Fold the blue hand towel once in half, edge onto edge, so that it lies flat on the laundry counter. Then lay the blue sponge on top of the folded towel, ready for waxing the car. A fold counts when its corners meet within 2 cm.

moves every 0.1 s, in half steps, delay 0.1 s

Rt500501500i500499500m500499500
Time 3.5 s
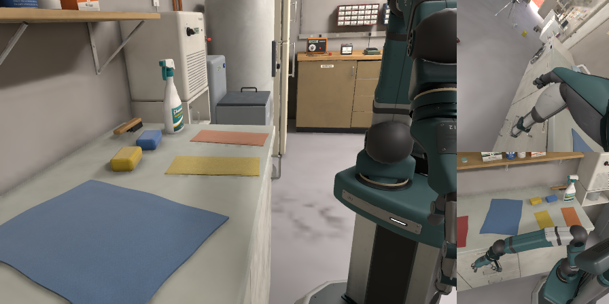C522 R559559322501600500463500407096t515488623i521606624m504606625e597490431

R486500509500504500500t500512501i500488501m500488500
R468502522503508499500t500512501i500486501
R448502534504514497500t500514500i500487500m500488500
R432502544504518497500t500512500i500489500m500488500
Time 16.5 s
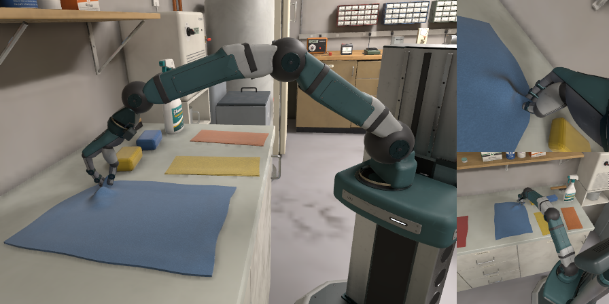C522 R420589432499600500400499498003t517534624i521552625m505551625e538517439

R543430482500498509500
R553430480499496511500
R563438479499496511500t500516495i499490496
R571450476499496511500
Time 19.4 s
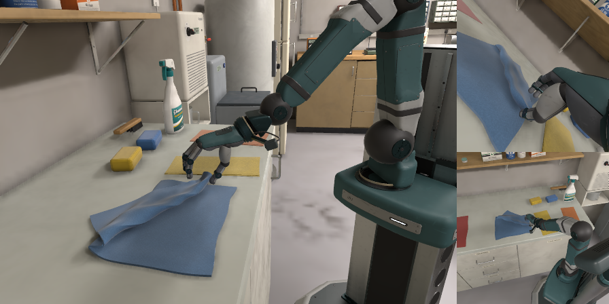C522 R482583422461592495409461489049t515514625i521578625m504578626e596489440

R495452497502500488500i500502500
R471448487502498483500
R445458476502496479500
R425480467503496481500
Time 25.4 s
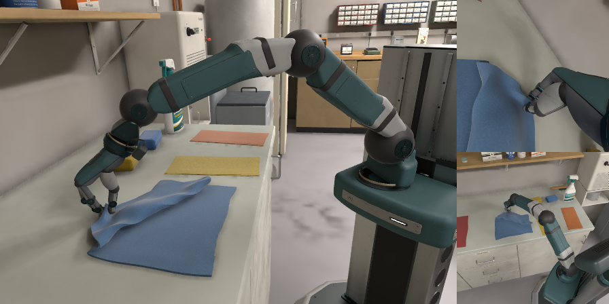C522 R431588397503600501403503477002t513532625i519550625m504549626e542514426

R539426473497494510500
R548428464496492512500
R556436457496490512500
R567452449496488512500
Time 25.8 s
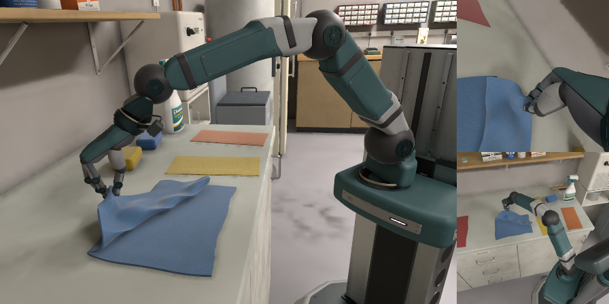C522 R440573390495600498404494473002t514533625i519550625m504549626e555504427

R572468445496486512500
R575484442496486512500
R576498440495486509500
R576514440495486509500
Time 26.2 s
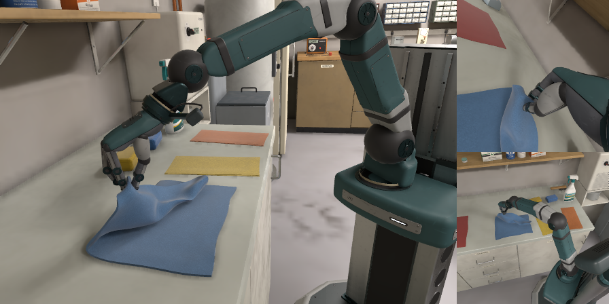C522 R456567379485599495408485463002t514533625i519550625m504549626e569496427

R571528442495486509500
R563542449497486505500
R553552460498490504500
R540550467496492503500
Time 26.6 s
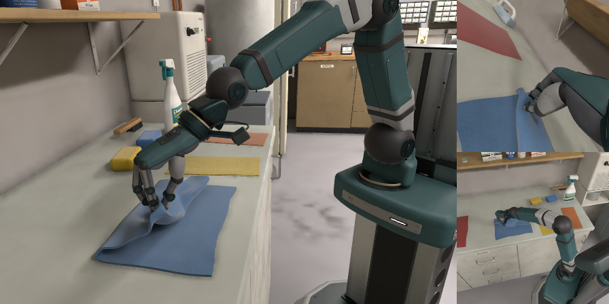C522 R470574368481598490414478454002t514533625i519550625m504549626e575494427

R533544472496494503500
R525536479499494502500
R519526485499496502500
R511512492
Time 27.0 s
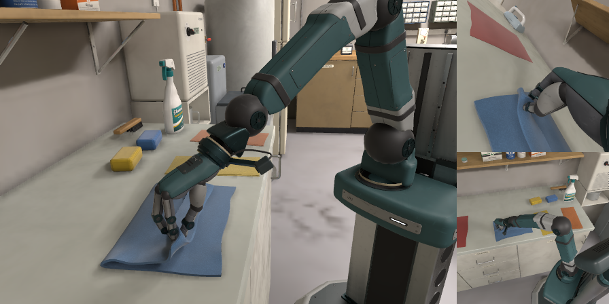C522 R476582363479597488416476451002t514533625i519550625m504549626e575495425

hold
hold
hold
R500498500501500498500t502515495i501490496m500497498
R498498499502500496500t501498499i502510501m500515501
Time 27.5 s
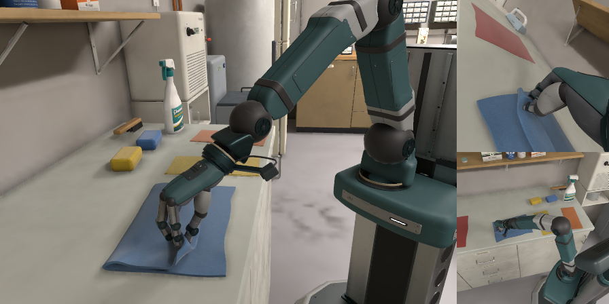C522 R477584362479597487417475450002t514533625i519550625m504549626e575495425

R498496499503500495500t501478500i502527502m500530502
R500496500504500493500t500472500i501533501m500532501
R500494500506500492500t500476500i500523499m500520499
R497492501506500492500i500515498m500513498
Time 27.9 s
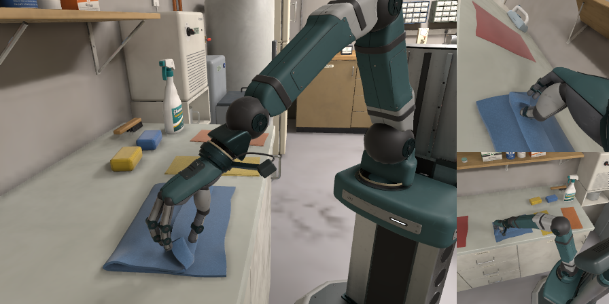C522 R477583362483598490416480450053t515511625i521579627m504580627e575495424

R488486505506502488500
R480478512508504484500
R475474523512506481500
R475472539512508477500
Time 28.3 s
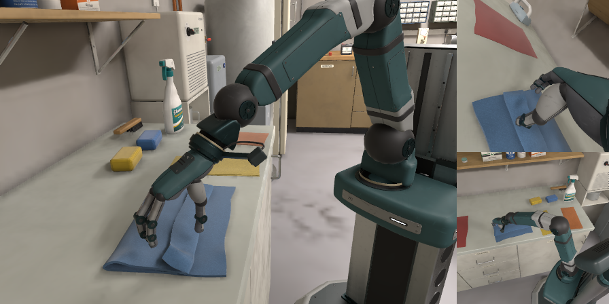C522 R475579364493600496413492451070t515504625i521589626m504589626e572496424

R484480561513512475500
R493488582513514475500
R498492589511516474500
R499496592511516474500
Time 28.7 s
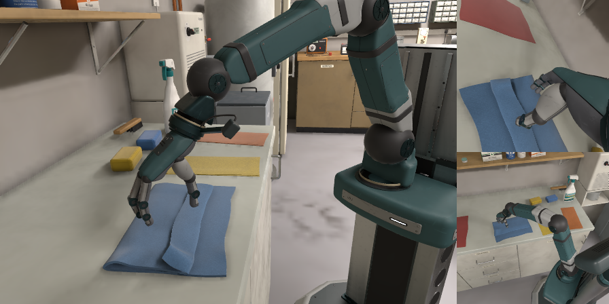C522 R473576378512599505410513459070t515504625i521589626m504589626e569497426

R498500589510516476500
R500506581508516477500
R499524558507510483500
R499542533503504490500
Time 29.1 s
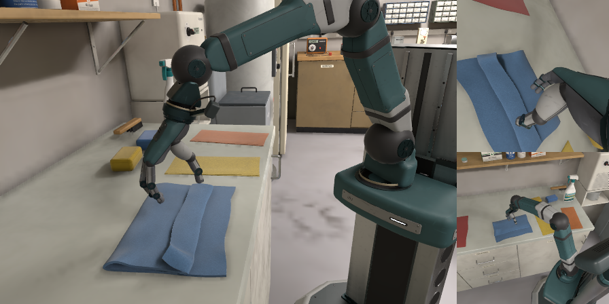C522 R474576394529595509409530471070t515504625i521589626m504589626e566498429

R498544517502502496500
R503536506
R518520500
R535506498500498500500
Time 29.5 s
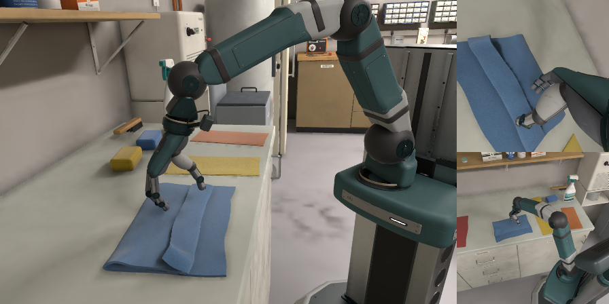C522 R475585399533594510410535473070t515504625i521589626m504589626e564498429

R547498497500496500500
R554498496500494500500
R555496495500494500500
R555494495500496500500
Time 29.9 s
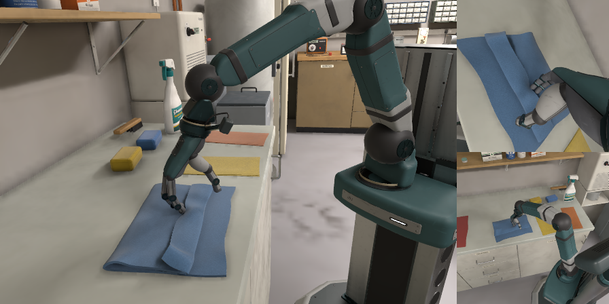C522 R485585398532594511411534470070t515504625i521589626m504589626e573494431

R555494495500496500500
R555494495501494498500
R557496494501494498500
R557496494500494500500
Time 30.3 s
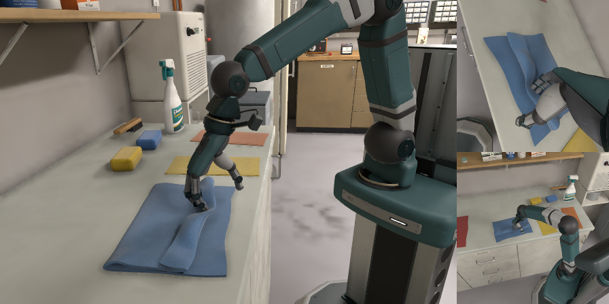C522 R497584397532594512412534467070t515504625i521589626m504589626e583491433

R555494495500494500500
R555492495501494498500
R551484493501494498500
R547474495500494500500
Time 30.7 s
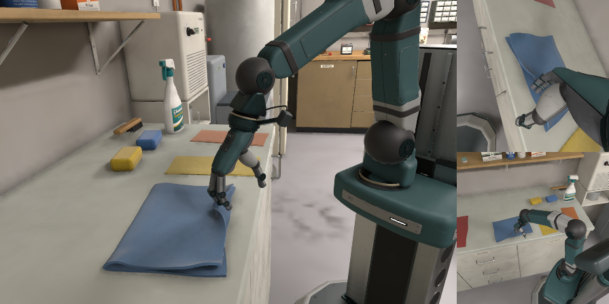C522 R509582396531594514414534463070t515504625i521589626m504589626e593490437

R540464496500494500500
R531456496501494498500
R525452495
R522454496501498498500
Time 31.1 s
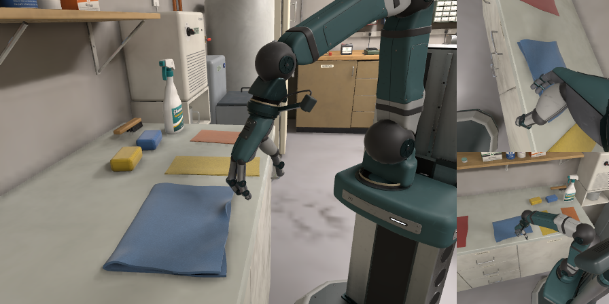C522 R517574396530594515415534459070t515504625i521589626m504589626e602489441

R514472498
hold
R499500497500500500500
hold
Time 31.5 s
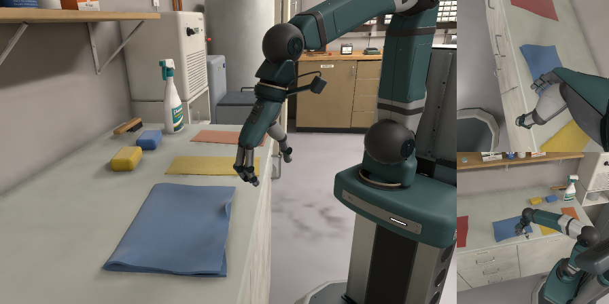C522 R520569396531594515416534458070t515504625i521589626m504589626e604489442

R496502498
R479508489
R460516477
R443524466500498500500
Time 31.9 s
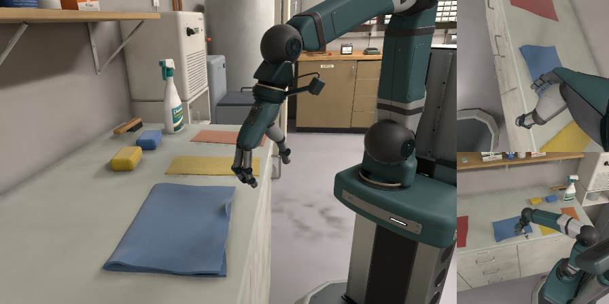C522 R517570394531594515416534458070t515504625i521589626m504589626e599489439

R437530465
R448540475
R464548488499502502500
R482548500
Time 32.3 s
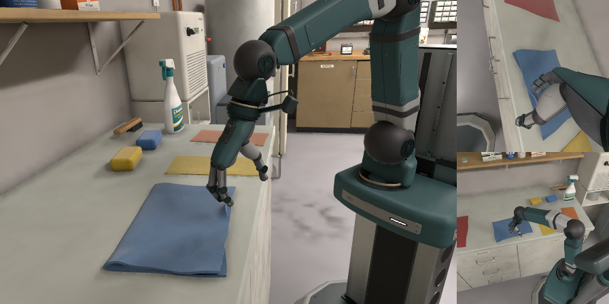C522 R505578387531594516416535458070t515504625i521589626m504589626e585491432

R494540511500504500500
R502524526500506500500
R504506540499508502500
R505500547499510502500
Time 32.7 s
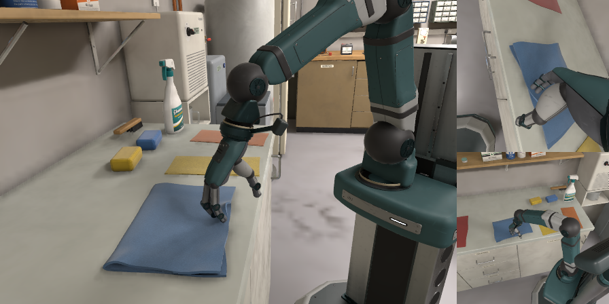C522 R504585391532594514415535461070t515504625i521589626m504589626e585491433

R506500548500510500500
R505500550500512500500
R505500550500512500500
R507500551501512498500
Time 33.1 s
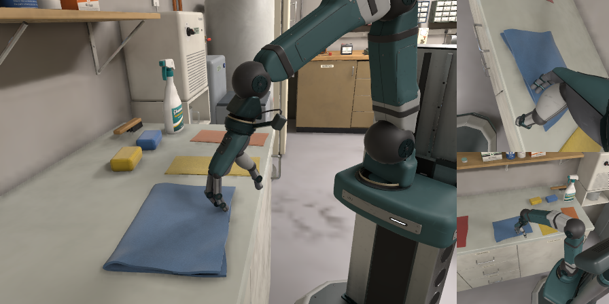C522 R505585401532594511411534469070t515504625i521589626m504589626e589490436

R507500551501512498500
R507498551500512500500
R507498551500512500500
R507496551500512500500
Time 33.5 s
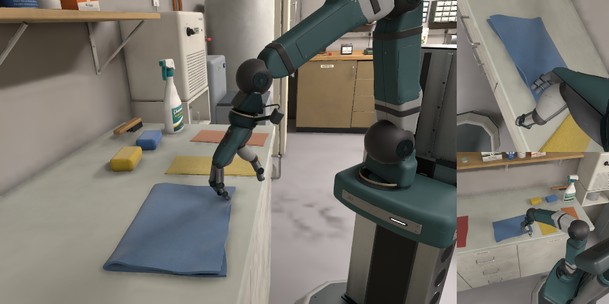C522 R507585410533594508409534476070t515504625i521589626m504589626e593490438

R508494549500512500500
R507484547500512500500
R504476545501510498500
R499468540500510500500
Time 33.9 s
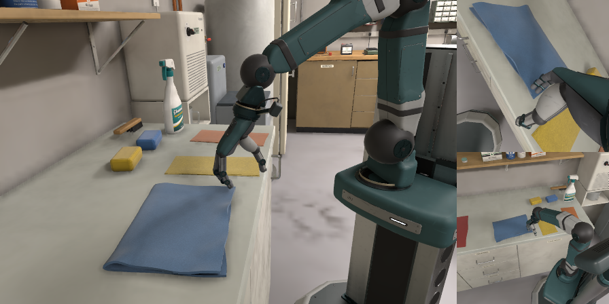C522 R509582421534594505407534486070t515504625i521589626m504589626e599489440

R499464536500510500500
R500462534500508500500
R499464531500508500500
R499480520
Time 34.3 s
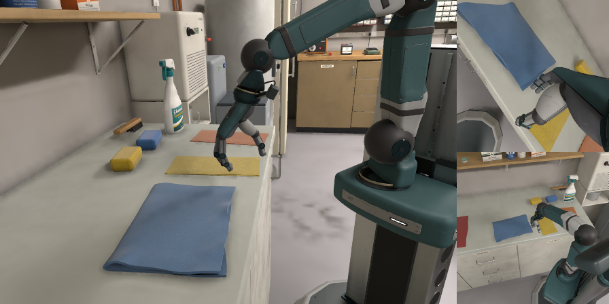C522 R509575428534594503406534492070t515504625i521589626m504589626e602489440

hold
hold
hold
R484494521501506503500t500493500i500507500m500507500
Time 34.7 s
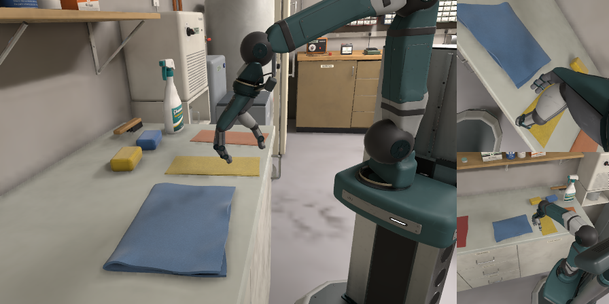C522 R509573430534594502406534494070t515504625i521589626m504589626e603489440

R469490542501512507500t500492500i500509500m500509500
R458488559499516511500
R451484569500520513500
R445482575502520514500t500499500
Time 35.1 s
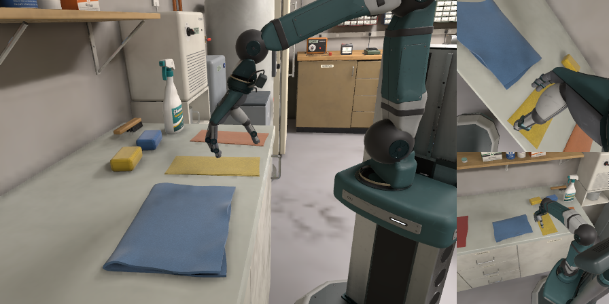C522 R501570440528596499404528503087t515496625i521598626m504597626e599489440

R442482580503518515500
R444484581503516515500
R444484581503516515500
R445482580503516515500
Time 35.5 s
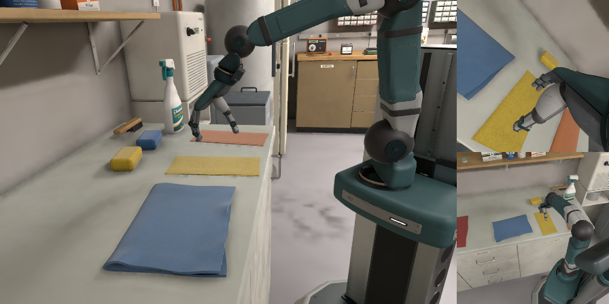C522 R488566456518598497403518517088t515495625i521598626m504598626e592490442

R443482579505514516500
R443484579505512516500
R441488578504512513500
R438492576505512512500
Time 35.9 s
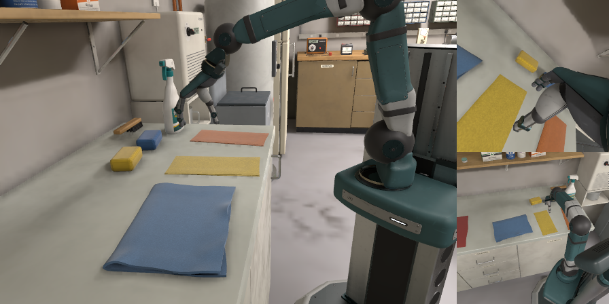C522 R475563472507600498404507527088t515495625i521598626m504598626e582491446

R435498572503510511500
R431504568503508508500
R426508565503506504500
R423514561501504503500
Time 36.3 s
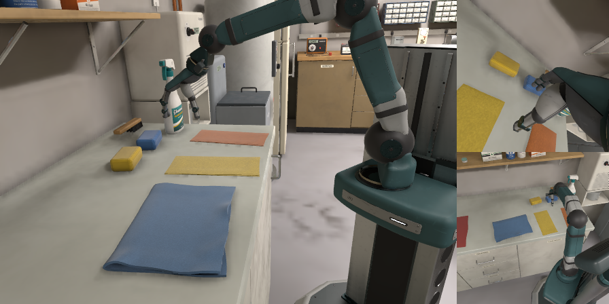C522 R460563487501600499406501534088t515495625i521598626m504598626e568497453

R424516560501504503500
R429516553501504503500
R434516549501504503500
R444514543
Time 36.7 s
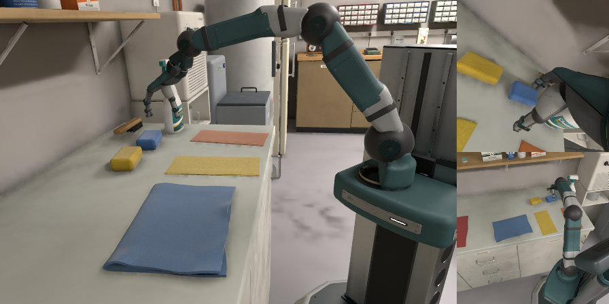C522 R444566500501600500407501537088t515495625i521598626m504598626e552508460

R455510535502502501500
R464508526
R472506519
hold
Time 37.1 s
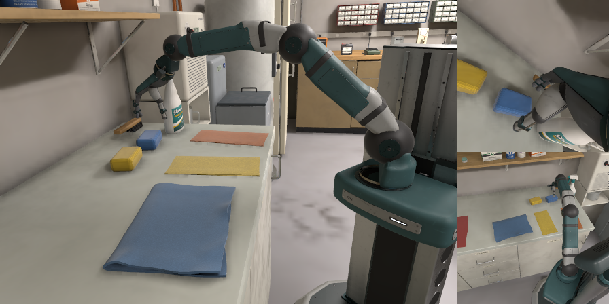C522 R434568507501600500408501538088t515495625i521598626m504598626e543517465

R496500503499502502500
hold
hold
R500522500
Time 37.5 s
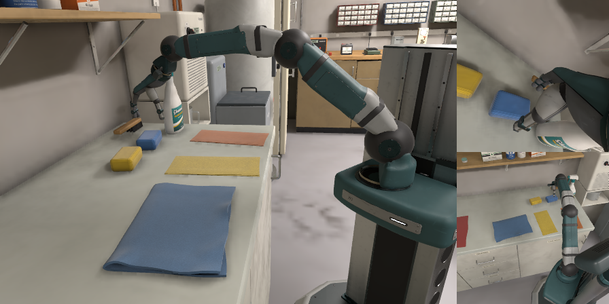C522 R433568507500600500408500539088t515495625i521598626m504598626e543517465

R501544498
R499558497
R499562497
R501558498
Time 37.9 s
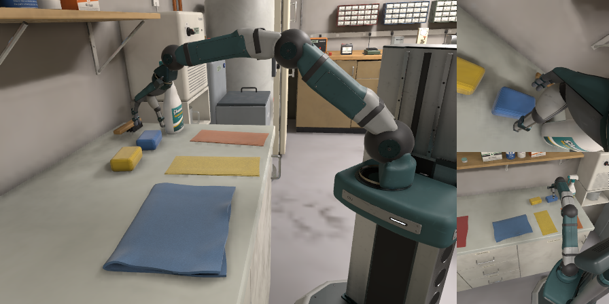C522 R433578507500600500408500539088t515495625i521598626m504598626e542518465

R501548498
R501538498
R500528500
R500518500
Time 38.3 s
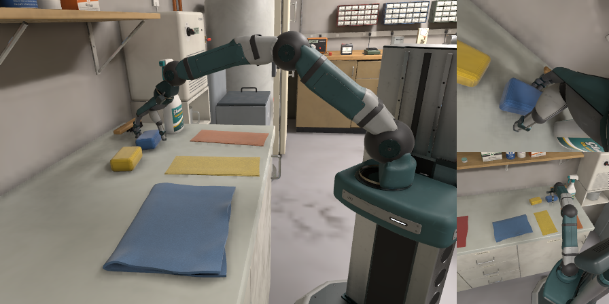C522 R433587507500600500408500539088t515495625i521598626m504599625e542519465

hold
hold
hold
Rt500505500i500495500m500495500
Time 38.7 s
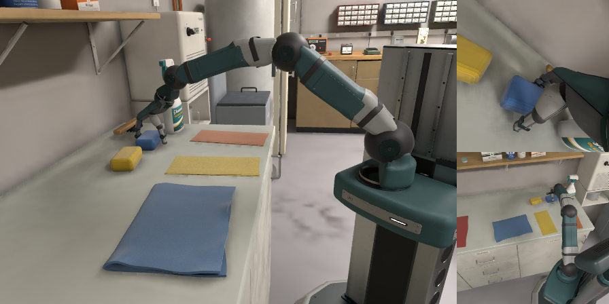C522 R433589507500600500408500539088t515495625i521598626m504598626e541519466

Rt500511500i500489500m500489500
Rt500510500i500489500m500489500
Rt500509500i500490500m500488500
Rt500510500i500489500m500488500
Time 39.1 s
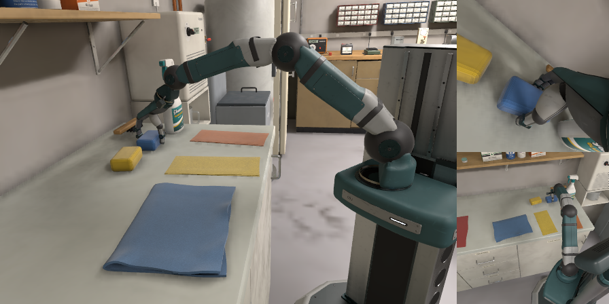C522 R433589507500600500408500539065t515506625i521585626m504587626e541519466

Rt500510500i500489500m500488500
Rt500509499i500496499m500494499
Rt500496499i500495499m500494499
Rt500502500m501497499
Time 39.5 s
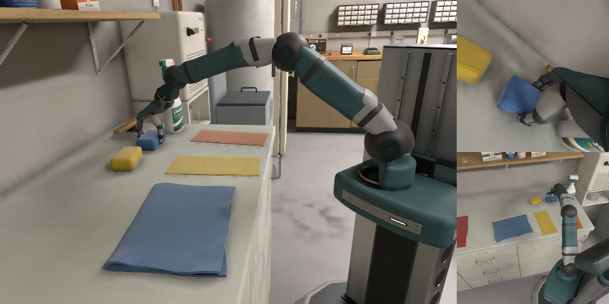C522 R433589507500600500408500539056t516508624i521578625m504579626e541519466

Rt500508500i500494500m501495499
Rt500511500i500495500
hold
Rt500509499i500495499m500495499
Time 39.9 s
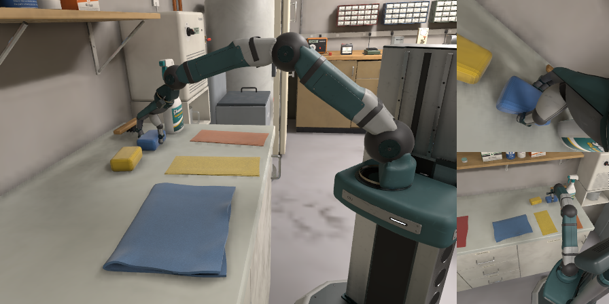C522 R433589507500600500408500539049t516511624i521574625m504576625e541519466

Ri500495499
Rt500509499i500495499m500495499
R500496500i500495500
R502474496500498500500t499508500i500495500m500495500
R502450492i500495500
R504428488500498500500t499508500i500494499m500494499
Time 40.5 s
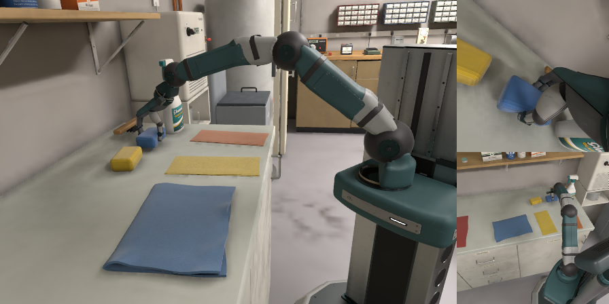C522 R433585506500600500408500539046t516513624i521573625m504575626e542519465

R507420481t500509500
R515426463500494500500t500509499i500494499
R522440441500492500500m500495499
R526464424500490500500t500509499
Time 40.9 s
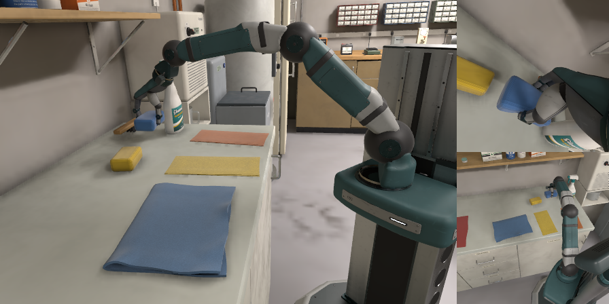C522 R436568498500600500406500535043t516514624i521571625m504573625e548511460

R530486412500488500500m500495499
R532498408499488497500i500495499
R532500408499486497500m500495499
R530502407500486500500
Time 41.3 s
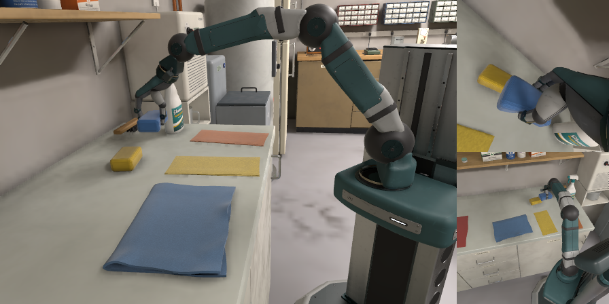C522 R443566479500600500403500526042t516514624i521570625m504572625e557502452

R532502408500486500500
R532502408498486499500
R531502406498484499500
R531502406499484497500
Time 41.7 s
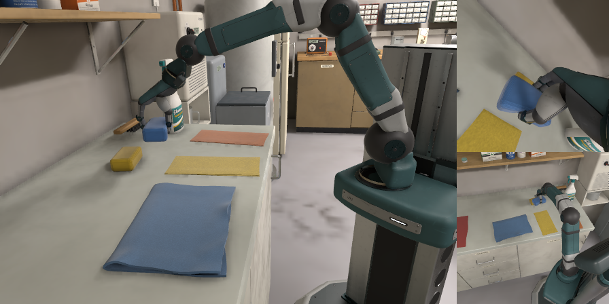C522 R451567459499600500401499514042t516514624i521570625m504572625e566497446

R531500406499484497500
R531502406500484500500
R531502406500482500500t500508499
R531502406500482500500
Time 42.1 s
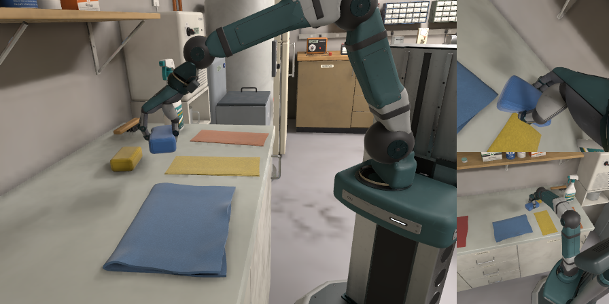C522 R457567442500600500400500503042t516514624i521570625m504572625e571495442

R531502406498482499500
R532502404498482499500t499507500i500496500
R532502404498480499500i500497500
R532500404500480500500t499507500
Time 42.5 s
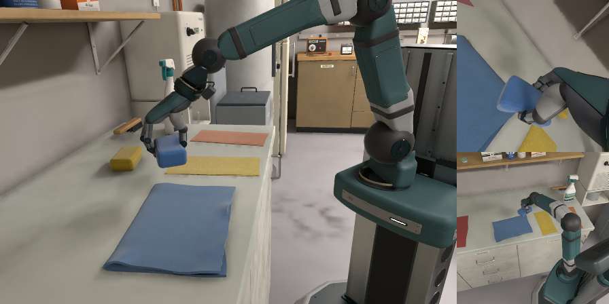C522 R464568422500600500401500489043t516514624i521570625m504572625e577493438

R534502405498480499500t500506499
R533510407498482499500t500505500m500497500
R531520410498482499500i500498500
R525536425500484500500i500497499
